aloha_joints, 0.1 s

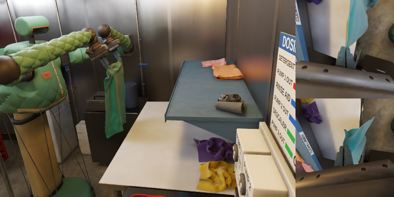R joints 107 47 -84 126 -94 87 -23, 660 -109 1352, 41 10 -91, -88 -20 -42, 2. L joints 90 42 -64 129 80 -106 -12, 636 113 1355, 43 -2 -90, -90 4 -43, 2. Torso joints 801. Base. Camera 1308 -1341 1646, -30 89 -34, 95 30 -8
[1.571, 0.739, -1.118, 2.244, 1.395, -1.858, -0.210, 0.02, 1.862, 0.816, -1.471, 2.196, -1.633, 1.526, -0.399, 0.02, 0.801, 0.000, 0.000, 0.000]

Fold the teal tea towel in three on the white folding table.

[1.605, 0.743, -1.141, 2.240, 1.430, -1.852, -0.203, 0.02, 1.875, 0.814, -1.469, 2.194, -1.607, 1.537, -0.400, 0.00, 0.796, 0.000, 0.000, 0.000]
